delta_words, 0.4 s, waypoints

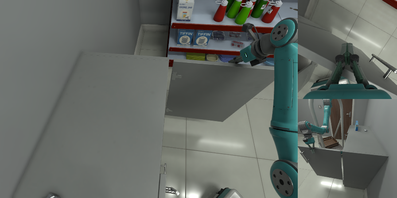R 351 494 440, -16 91 38, 92 0 39, 0. Camera 1369, -3 88 47, 100 4 0

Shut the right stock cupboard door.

R left 20 down 1 near 84 tipaway 3 ccw 3 tipleft 2
